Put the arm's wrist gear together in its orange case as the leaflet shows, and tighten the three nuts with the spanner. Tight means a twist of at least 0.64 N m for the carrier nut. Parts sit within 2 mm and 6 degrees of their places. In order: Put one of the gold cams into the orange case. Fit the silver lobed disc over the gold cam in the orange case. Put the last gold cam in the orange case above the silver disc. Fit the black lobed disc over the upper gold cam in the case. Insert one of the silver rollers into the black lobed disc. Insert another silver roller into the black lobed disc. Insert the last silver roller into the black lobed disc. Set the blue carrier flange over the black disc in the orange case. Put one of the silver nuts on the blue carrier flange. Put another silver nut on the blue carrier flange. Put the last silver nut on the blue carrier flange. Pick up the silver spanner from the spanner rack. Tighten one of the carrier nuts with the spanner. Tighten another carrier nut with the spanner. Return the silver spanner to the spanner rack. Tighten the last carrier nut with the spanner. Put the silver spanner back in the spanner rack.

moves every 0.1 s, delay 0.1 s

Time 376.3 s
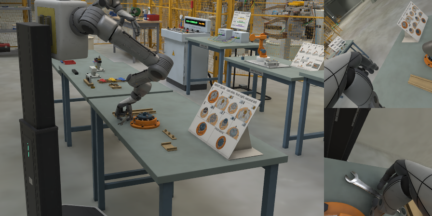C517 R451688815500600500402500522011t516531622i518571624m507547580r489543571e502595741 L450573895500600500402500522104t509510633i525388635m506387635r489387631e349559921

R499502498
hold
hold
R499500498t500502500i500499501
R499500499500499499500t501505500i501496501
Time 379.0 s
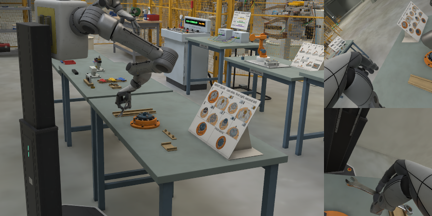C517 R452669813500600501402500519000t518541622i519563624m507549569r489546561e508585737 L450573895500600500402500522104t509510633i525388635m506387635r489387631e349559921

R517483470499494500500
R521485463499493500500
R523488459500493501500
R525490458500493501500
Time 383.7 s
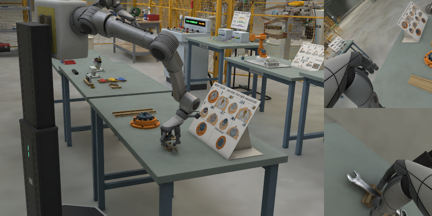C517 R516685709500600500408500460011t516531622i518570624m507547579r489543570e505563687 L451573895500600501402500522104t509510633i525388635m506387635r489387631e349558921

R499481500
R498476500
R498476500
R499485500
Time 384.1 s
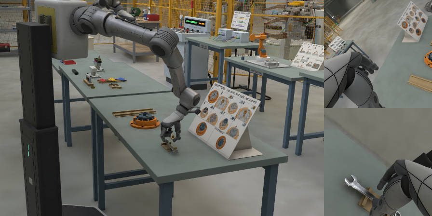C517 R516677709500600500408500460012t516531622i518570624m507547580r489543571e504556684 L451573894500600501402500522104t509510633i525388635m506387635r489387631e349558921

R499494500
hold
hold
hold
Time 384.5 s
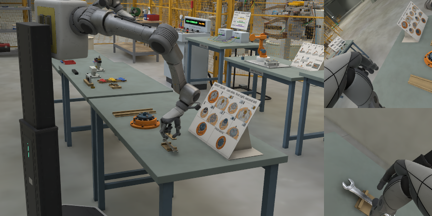C517 R516675709500600500408500460012t516531622i518570624m507547580r489543571e504555683 L451573895500600501402500522104t509510633i525388635m506387635r489387631e349558921

hold
R498499501
hold
R498499501
hold
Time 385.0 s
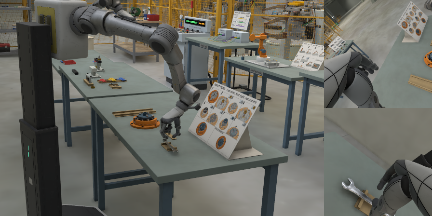C517 R516675709500600500408500460012t516531622i518570624m507547580r489543571e504555683 L451573894500600501402500522104t509510633i525388635m506387635r489387631e349558921

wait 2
Rt500499501i500502501m500500501
Rt498493507i499511508m499501510
Rt495478512i502525512m498509533
Rt493466510i506535509m498537550
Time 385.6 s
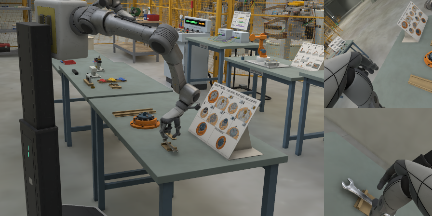C517 R515675709500600500408500460019t515527626i517578629m506547586r489543571e504555683 L451573894500600501402500522104t509510633i525388635m506387635r489387631e349558921

Rt494468504i505528503m498560543
Ri506513500m502548522
Ri504506499m502529503
Rt499496499m502513499
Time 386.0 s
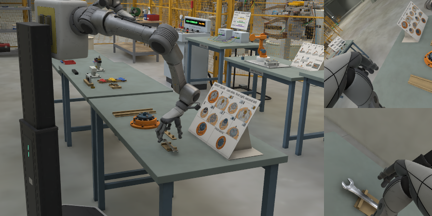C517 R515675709500600500408500460097t509493634i524610636m506603636r489543571e504555683 L451573895500600501402500522104t509510633i525388635m506387635r489387631e349558921

hold
hold
R499498500500501500500t501506501i500497501m500492501
Rt502510501i500493501m500488501
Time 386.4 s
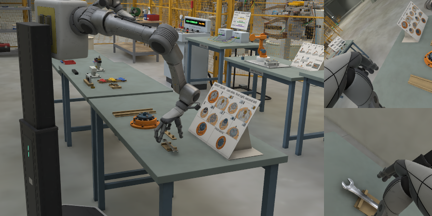C517 R515675709500600500408500460104t509490633i526612635m507612635r489543571e504555683 L451573895500600501402500522104t509510633i525388635m506387635r489387631e349558921

R499498500500501500500t502512500i500490500m500487500
R499498500t502510500i500490500m500489500
R499497500500501500500t502510500i500491499m500490500
R499497500500501501500t502510500i500491500m500490500
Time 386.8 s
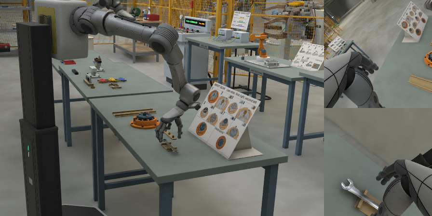C517 R515674709500600500408500462079t511504634i526600636m507596635r489543571e504555683 L451573895500600501402500522104t509510633i525388635m506387635r489387631e349558921

R499498501500501501500t502511500i500490500m500489500
R499498501t502511500i500490500m500489500
R498497500501501500500t502511500i500489500m500489500
R498497500501502501500t502509500i500489500m500489500
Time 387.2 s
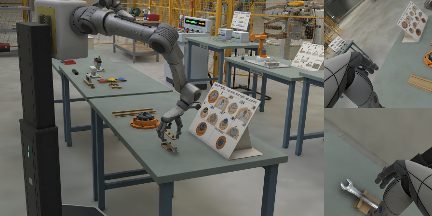C517 R516674710499600500407499463052t513517634i526588636m507583635r489543571e504554683 L451573895500600501402500522104t509510633i525388635m506387635r489387631e349558921

R499498501t501509500i500489500m500489500
R499498501500501501500t501509501i500489500m500495500
R499497501i500494500m500496500
R499497501500501501500t500502500i500494500e502498503
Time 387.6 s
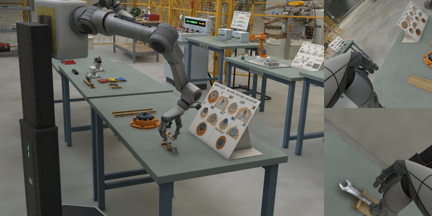C517 R515673710497600501406498465029t515528634i526574636m506572636r489543571e504554683 L451573894500600501402500522104t509510633i525388635m506387635r489387631e349558921

R499497501t500501500i500499500m500499500e502499503
R499498501500501500500t500505498i500496499m500497499r500500499e502500503
R499498501t500502500i500499500m501500500r500500501
R499498501500501500500
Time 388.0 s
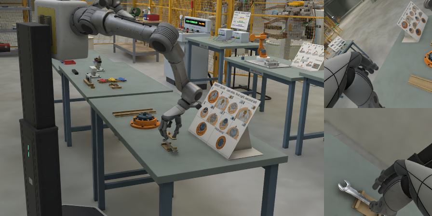C517 R516672710497600501406497466022t515532634i526570635m506569635r489543571e505554684 L451573895500600501402500522104t509510633i525388635m506387635r489387631e349559921

R498499500m500501500r500500501
R498500500
R499501500
R499501500
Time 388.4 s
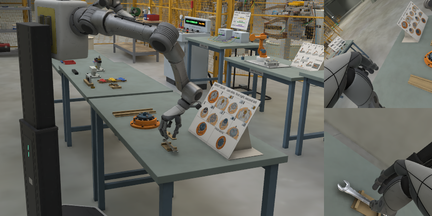C517 R515673711496600501406497467023t515531634i526570636m507570635r489543572e505554684 L451573895500600501402500522104t509510633i525388635m506387635r489387631e349559921

hold
R499500500
hold
hold
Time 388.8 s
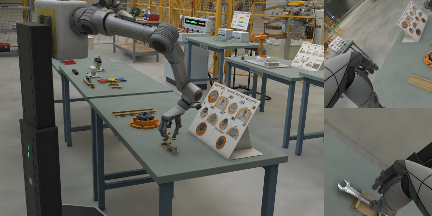C517 R515673711496600501406497467023t515531635i526570636m507570635r489543572e505554684 L451573895500600501402500522104t509510633i525388635m506387635r489387631e349559921

hold
R498506500
R498514500
R498519500
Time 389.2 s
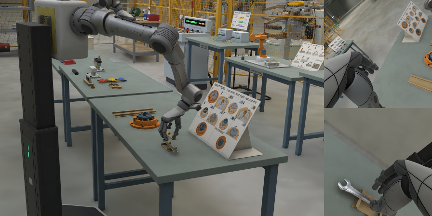C517 R515676711496600501406497467023t515531635i526570636m507570635r489543572e505557685 L451573895500600501402500522104t509510633i525388635m506387635r489387631e349559921

R499520500501500500500
R498517500
R498512500
R499506499
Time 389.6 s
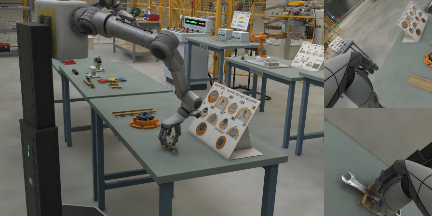C517 R515684711496600502406497467023t515531635i526570636m507570635r489543572e505563687 L451573895500600501402500522104t509510633i525388635m506387635r489387631e349559921

hold
hold
hold
R498498500
R498497500500499500500
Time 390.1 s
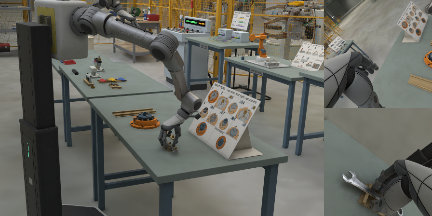C517 R515684711496600502406497467023t515531634i526570636m507570635r489543572e505563687 L451573895500600501402500522104t509510633i525388635m506387635r489387631e349559921

R499497499
hold
hold
hold
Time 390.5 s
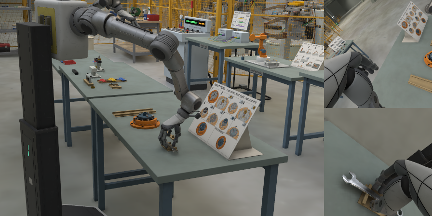C517 R515684710496600502406497466023t515531634i526570636m507570635r489543572e505563687 L451573894500600501402500522104t509510633i525388635m506387635r489387631e349559921

Rt501504500i500496500m500497500
Rt501506500i500494500m500495500
Ri500494500
Rt501505500i500494500m500495500
Rt501505500i500494500m500495500
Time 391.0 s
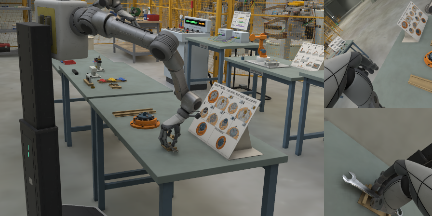C517 R515684710496600502406497466013t516536635i526565636m507566635r489543572e505563687 L451573895500600501402500522104t509510633i525388635m506387635r489387631e349559921

Rt500500499i500498499m500495500
Rt501505498i499496498m500499499r500500499
Rt501514495i498494497m500496497r500500497
Rt502522493i498491497m500494496
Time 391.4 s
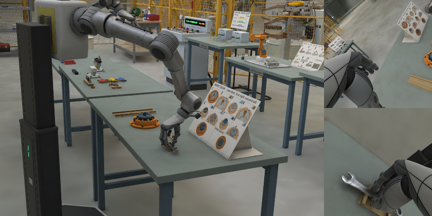C517 R515684710496600502406497466010t516536634i526562635m507563635r489543571e505563687 L451573895500600501402500522104t509510633i525388635m506387635r489387631e349559921

Rt502521493i498490497m499492496r500500497
Rt502520493r500500497
Rt502519493i498489496r500500497
Rt502519493r500500497
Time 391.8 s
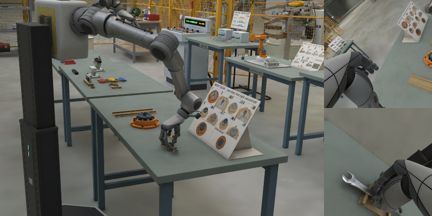C517 R515684710496600502406497466008t517539634i526563636m506563635r489543567e505563687 L451573895500600501402500522104t509510633i525388635m506387635r489387631e349559921

Rt502519493r500500497
Rt502519493r500501497
R499493500t501519493r500501497
R499483500t501519493
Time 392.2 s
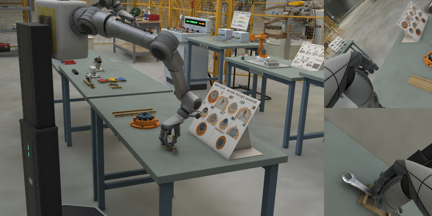C517 R515683710496600502406497466008t517538634i526563636m506563635r489544563e505562687 L451573895500600501402500522104t509510633i525388635m506387635r489387631e349559921

R498477501500498500500t501519493r500501498
R496476502500495500500t501519493e504483500
R492477509500489500500t501519493r500501499e504485502
R485479519500482500500t501519493r500502499
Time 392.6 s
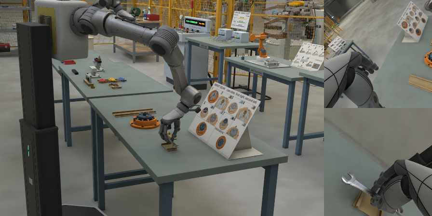C517 R514674711496600502408497461008t517538634i526563636m506563635r489545561e505554685 L451573894500600501402500522104t509510633i525388635m506387635r489387631e349559921

R477481527499476500500t501519493
R472484534499472500500t501519493
R469488538500470501500t501519493
R468491539500469501500t501519493
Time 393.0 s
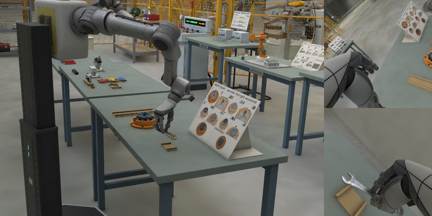C517 R505667724496600500429497430008t517538634i526562636m506563635r489547560e508554690 L451573895500600501402500522104t509510633i525388635m506387635r489387631e349559921

R468493539500469500500t501519493
R468494538500470500500t501519493e511519537
R468495539500470500500t501519493e511519541
R467496539500470500500t501519493e508524546
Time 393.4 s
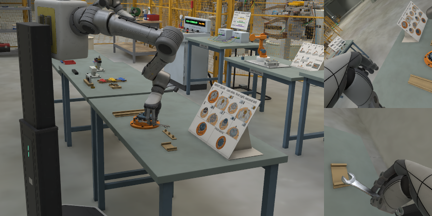C517 R491664741496600498468497405008t517538634i526562636m506563635r489547560e512562704 L451573895500600501402500522104t509510633i525388635m506387635r489387631e349559921

R467497539500470500500t500519493e505526550
R468498539500469500500t500519493e502526553
R468499539500469500500t500519493e501518562
R467500538501470500500t500519493e500505577
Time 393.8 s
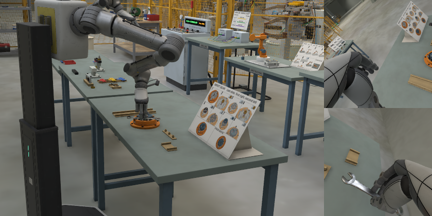C517 R478663758497600496514497401008t517538634i526562636m506563635r489547560e514572728 L451573895500600501402500522104t509510633i525388635m506387635r489387631e349558921

R468501538501470500500t500519493e495499583
R469501538500470500500t500519493e488498582
R471502535500472500500t500519493e482501571
R474504530500476500500t500519493e479504557
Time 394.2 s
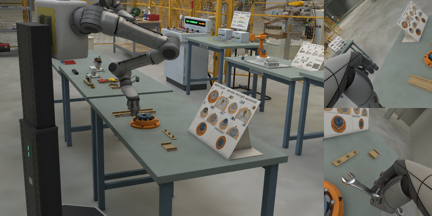C517 R464664775500600496557497418008t517538634i526562636m506563635r489547560e509572762 L451573895500600501402500522104t509510633i525388635m506387635r489387631e349558921

R479506523500484500500t500519493e481500546
R486508514500492500500t500519493e486498532
R493511507t500519493
R498514502t500519493
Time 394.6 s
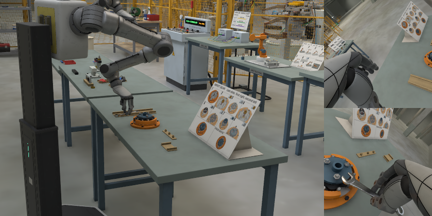C517 R457668784501600496572496431008t517538634i526562636m506563635r489547560e502574777 L450573895500600500402500522104t509510633i525388635m506387635r489387631e349558921

R500513499t500519493
Rt500519493
R499500499t499519493
R499499499t499519493
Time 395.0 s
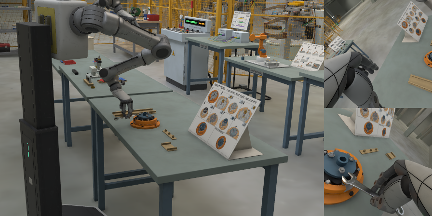C517 R456672785501600496572496431008t517538634i526562636m506563635r489547560e501576777 L451573895500600500402500522104t509510633i525388635m506387635r489387631e349559921

Rt499519493
Rt499519493
Rt499519493
R501500498t499519493
Rt499519493
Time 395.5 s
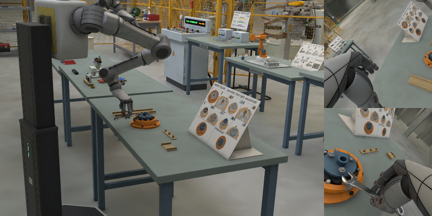C517 R456672785501600496572497431008t517538634i526562636m506563635r489547560e501576776 L450573895500600500402500522104t509510633i525388635m506387635r489387631e349559921

R500499498t499519493
Rt499519493
Rt499519493
Rt499519493
R499500500502502498500t499519493
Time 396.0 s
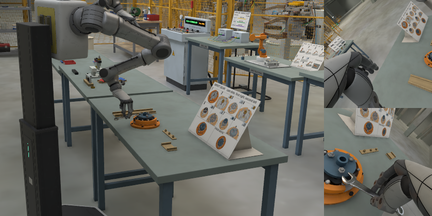C517 R457672784501600496572497431008t517538634i526562636m506563635r489547560e501576776 L450573895500600500402500522104t509510633i525388635m506387635r489387631e349559921

R498501501504503496500t499519493m500492497
R499500501t499519493
Rt498519493
R501499500t498519493
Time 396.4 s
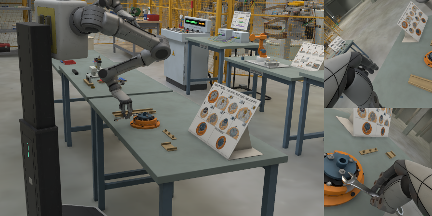C517 R456672785504600499570496429008t517538634i526562636m507563635r489547560e501577777 L450573895500600500402500522104t509510633i525388635m506387635r489387631e349559921

R502499500t498519493
R503499500t498519493
R503500500t498519493
R502500500t498519493
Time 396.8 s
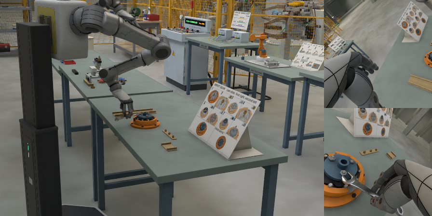C517 R458672786504600499570497429008t517538634i526562636m507563635r489547560e501576776 L450573895500600500402500522104t509510633i525388635m506387635r489387631e349559921

R502499500t498519493
Rt498519493
Rt498519493
Rt498519493
Rt498519493
Rt498519493
R502499500t498519493
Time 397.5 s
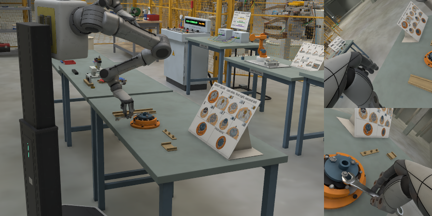C517 R458672786504600499570496429008t517538634i526562636m507563635r489547560e501576776 L450573895500600500402500522104t509510633i525388635m506387635r489387631e349559921

R504499501t498519493
R504500501t498519493
R503499501500501500500t498519493
R499499503500506500500t498519493
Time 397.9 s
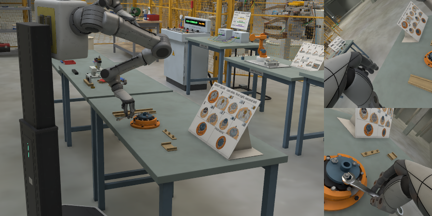C517 R460672787504600499570496428008t517538634i526562636m507563635r489547560e502575776 L450573895500600500402500522104t509510633i525388635m506387635r489387631e349559921

R495499506500512500500t498519493
R492499510500518500500t498518493
R491499513500523500500t498518493
R492500515500526500500t498518493
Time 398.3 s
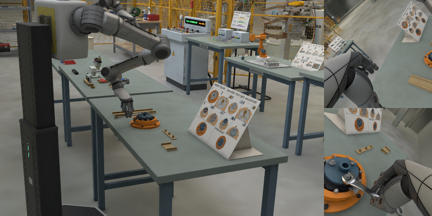C517 R457672792504600498549496413008t517538634i526562636m507563635r489547560e501577776 L450573895500600500402500522104t509510633i525388635m506387635r489387631e349559921

R493500518500528500500t498519493
R495500519500529500500t497519493
R497500519501529500500t497519493
R499499520501529500500t497519493
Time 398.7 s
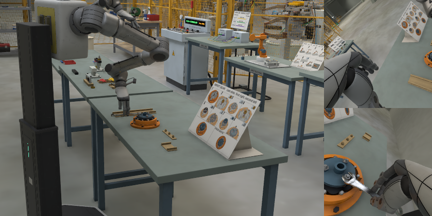C517 R454672800503600496509496400008t517538634i526562636m507563635r489547560e500580776 L450573895500600500402500522104t509510633i525388635m506387635r489387631e349559921

R501499519500529500500t497519493
R504500519500529500500t497519493
R506500519501529500500t497519493
R508499518501529500500t497519493
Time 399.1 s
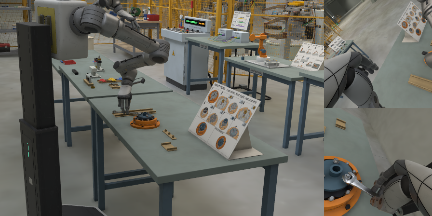C517 R456672809501600495465496406008t517538634i526562636m507563635r489547560e500582773 L450573895500600500402500522104t509510633i525388635m506387635r489387631e349558921

R510499516501529500500t497519493
R512499515501529501500t497519493
R514499514501529501500t497519493
R516499512501529500500t497519493
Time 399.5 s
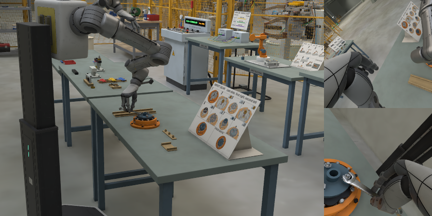C517 R461672816498600495428496430008t517538634i526562636m507563635r489547560e502583767 L450573895500600500402500522104t509510633i525388635m506387635r489387631e349558921

R518499510501529500500t497519493
R517500508500527500500t497519493
R516500505500524500500t497519493
R513499503501520500500t497518493e505499485
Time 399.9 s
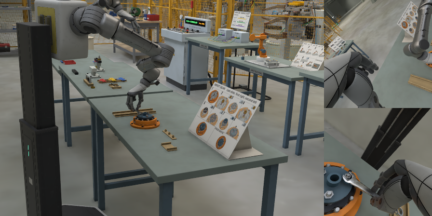C517 R468672821497600496407495465008t517538634i526562636m507563635r489547560e504584759 L450573895500600500402500522104t509510633i525388635m506387635r489387631e348558921

R510499502501515500500t497518493e504498489
R505499503t497518493
R500499506501500500500t497518493
R498498510t497518493
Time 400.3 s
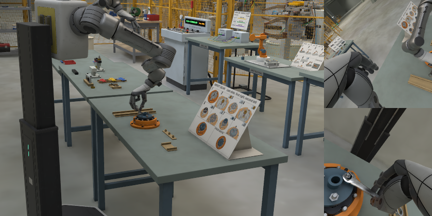C517 R471672823496600497403495477008t517538634i526562636m507563635r489547560e505584757 L450573895500600501402500522104t509510633i525388635m506387635r489387631e348558921

R497498510500497499500t497519493
R490495506500489499500t497519493
R481492500500479500500t497519493
R474494491500470500500t497518493m500492496
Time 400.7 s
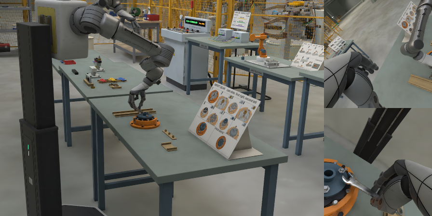C517 R467671826497600496408496461008t517538634i526562636m507563635r489547560e503584764 L451573895500600500402500522104t509510633i525388635m506387635r489387631e348558921

R470497484500463500500t496518493e490497527
R470499478500460500500t496518493e490496526
R473499473500459499500t496519494
R478499469500460499500t496519494m499493497
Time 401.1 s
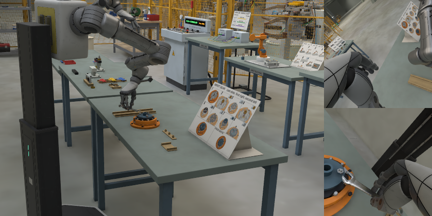C517 R455670818500600496444497417008t516538634i526562635m507562635r489547560e500582773 L450573895500600500402500522104t509510633i525388635m506387635r489387631e349558921

R483499467499460500500t496519494
R488499465499460500500t496519493
R492499462499459500500t496519493
R498500461500459499500t496519493
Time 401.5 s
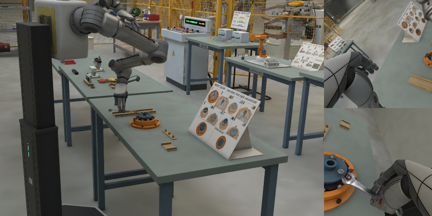C517 R449670803502600497501497400008t516538634i526562635m507563635r489547560e498581777 L450573895500600500402500522104t509510633i525388635m506387635r489387631e349558921

R503500462500460499500t496519493
R507501465499463499500t496519493
R511502470499466500500t496519493
R515503478500472500500t496519493
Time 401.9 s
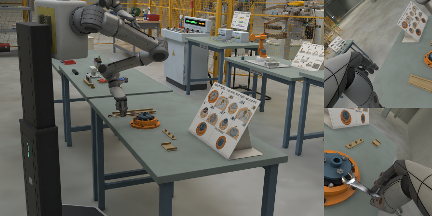C517 R452671789504600498554497416008t516538634i526562635m507563635r489547560e499579778 L450573895500600500402500522104t509510633i525388635m506387635r489387631e349558921

R515504484500479499500t496519493
R509502491500488499500t496519493
Rt496519493
Rt496519493
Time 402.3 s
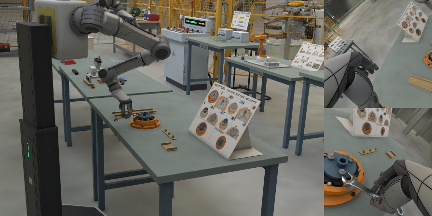C517 R456672785504600499570496429008t516538634i526562635m507563635r489547560e500577777 L450573895500600500402500522104t509510633i525388635m506387635r489387631e349558921

R499500499t496519493
R499500499499501500500t496519493
R499500499499502500500t496519493i498491497
R500500500498502500500t496519493
